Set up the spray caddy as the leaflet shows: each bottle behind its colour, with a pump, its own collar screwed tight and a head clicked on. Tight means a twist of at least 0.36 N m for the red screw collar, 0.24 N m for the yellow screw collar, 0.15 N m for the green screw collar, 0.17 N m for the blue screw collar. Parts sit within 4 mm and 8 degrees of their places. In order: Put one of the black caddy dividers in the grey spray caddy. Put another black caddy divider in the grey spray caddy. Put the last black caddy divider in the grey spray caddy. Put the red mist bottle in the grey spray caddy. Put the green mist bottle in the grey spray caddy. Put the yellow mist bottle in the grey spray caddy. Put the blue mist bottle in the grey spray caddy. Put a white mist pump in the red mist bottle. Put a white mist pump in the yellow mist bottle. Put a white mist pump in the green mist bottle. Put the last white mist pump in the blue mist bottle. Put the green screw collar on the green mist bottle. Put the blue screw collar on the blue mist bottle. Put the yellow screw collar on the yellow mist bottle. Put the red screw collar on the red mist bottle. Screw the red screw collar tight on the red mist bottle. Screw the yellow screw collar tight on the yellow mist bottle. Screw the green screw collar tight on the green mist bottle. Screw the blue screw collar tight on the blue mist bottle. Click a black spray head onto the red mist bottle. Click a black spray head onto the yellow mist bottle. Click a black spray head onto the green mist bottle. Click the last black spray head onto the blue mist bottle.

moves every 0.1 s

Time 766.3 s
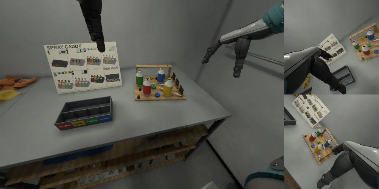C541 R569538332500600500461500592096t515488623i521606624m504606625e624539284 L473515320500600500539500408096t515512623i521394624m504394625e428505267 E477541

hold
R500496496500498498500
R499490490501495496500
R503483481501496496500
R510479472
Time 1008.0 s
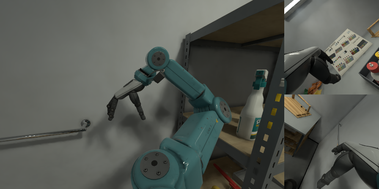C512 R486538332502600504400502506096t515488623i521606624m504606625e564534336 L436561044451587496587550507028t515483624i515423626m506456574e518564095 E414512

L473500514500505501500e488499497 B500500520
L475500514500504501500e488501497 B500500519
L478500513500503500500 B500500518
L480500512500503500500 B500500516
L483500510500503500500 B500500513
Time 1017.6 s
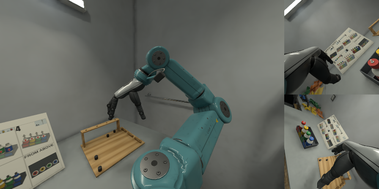C512 R486537332502600504400502506096t515488623i521606624m504606625e564534336 L404561238463587534563550441028t515483624i515423626m506456574e435531133 E414512

R501494500e499497506 L500501500
R500492500e499494506 Le502497500
R500491500e499491505 Le502497500
R500488500e500489505 Le502495500
R501486500e501486505 L500501500e502495500
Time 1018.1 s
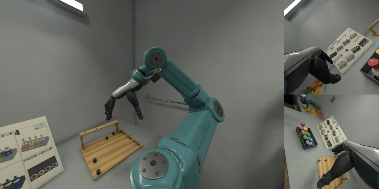C512 R484537333502600504400502506096t515488623i521606624m504606625e561535339 L402566238463587534563550441028t515483624i515423626m506456574e434534134 E414512

R501485500e501484505 Le503495500
R500483500e501482505 Le503494501
R500482500e501481505 Le503494501
R500481500e501480505 Le504494501
R500480500e500479506 Le504493501
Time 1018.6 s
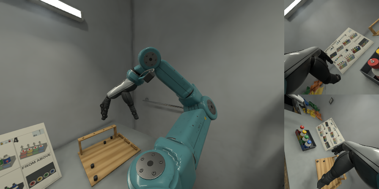C512 R479537333502600504400502506096t515488623i521606624m504606625e556535342 L396577239463587534563550441028t515483624i515423626m506456574e431542134 E414512

R500478500500500501500e500478505 Le504493501
R500478500e500478505 L500501500e504494501
R499478499e500477505 Le504493501
R499478500e500476504 Le505493501
R500478500e500476504 Le505493501
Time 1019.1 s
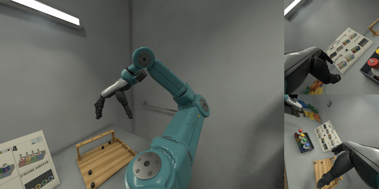C512 R474537333502600504400501506096t515488623i521606624m504606625e552535345 L392589239463587534563550441028t515483624i515423626m506456574e428549135 E414512

R500478500e500477504 Le505493501
R500479500e499477504 Le505493502
R499479500e500478504 Le505493502
R499480500e500478504 Le505493502
R500482500e501479503 Le505493502
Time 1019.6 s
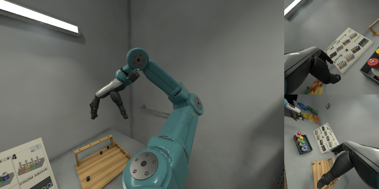C512 R470537334502600504400501506096t515488623i521606624m504606625e547534347 L387601239463587534563550441028t515483624i515423626m506456574e427557136 E414512

R500484500e501480503 L500499500e505492502
R500485500e500482503 Le504493502
R500486500e499485503 Le504495501
R500488500500500499500e499487502 Le503497501
R499490500e499489502 L500499500e502496501
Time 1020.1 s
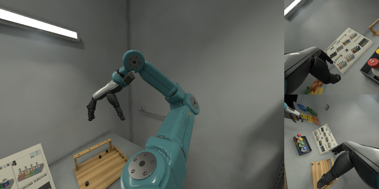C512 R467539334502600504400502506096t515488623i521606624m504606625e545534349 L385609239463587534563550441028t515483624i515423626m506456574e426563138 E414512

R499492500e499492502 Le502497501
R500494500
R500497500
hold
hold
